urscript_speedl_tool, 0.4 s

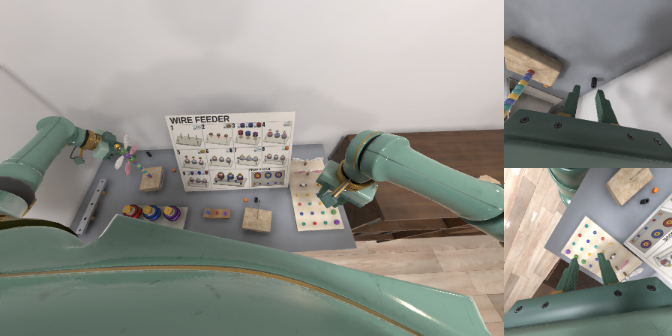R 215 446 170, 0 100 0, -80 0 60, 36. L -499 564 414, 44 86 26, -51 1 86, 30. Base. Head 12 59. Camera 639, 0 86 52, 100 0 0

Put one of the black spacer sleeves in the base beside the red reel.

speedl(in_tool([0.000, 0.000, 0.000, 0.00, 0.00, 0.00]), a=5) # right
rq_move(174) # right
speedl(in_tool([-0.043, 0.034, 0.084, -0.31, -0.15, -0.46]), a=5) # left
rq_move(186) # left
set_base([0.000, 0.000, 0.000])
set_head([0.00, 0.00])
